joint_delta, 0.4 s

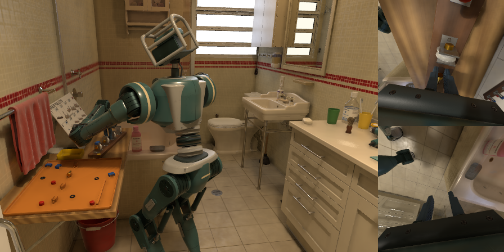R joints 96 54 -96 117 -92 98 -23, 400 -255 143, -2 -20 -98, 100 -9 0, 36. L joints 52 29 -54 99 58 -95 0, 485 107 51, 12 -17 -98, 81 59 0, 15. Torso joints 356. Base. Camera -860 873 590, 64 -70 -30, -74 -68 2

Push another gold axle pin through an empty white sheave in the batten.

L504492498492497500500495 B500500500
